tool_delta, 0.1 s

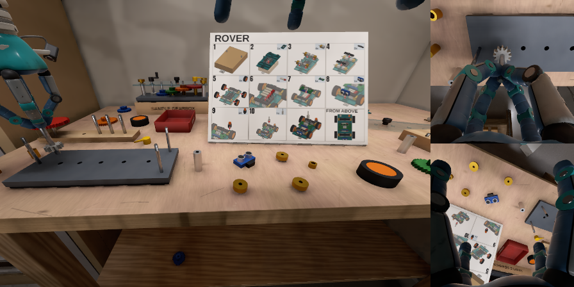R 76 -44 176, 0 100 0, -94 0 33, 126, tips 0 -73 123, 72 0 123, 0 72 123, -72 0 123. L -313 96 258, 0 100 0, 68 0 74, 2, tips 0 6 123, 8 0 123, 0 -9 123, -7 0 123. Base. Head 19 29. Camera 203, 0 48 88, 100 0 0

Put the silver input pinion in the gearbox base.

R500500500 L498498505500500500498t500485490i479498485m500526481r520498486
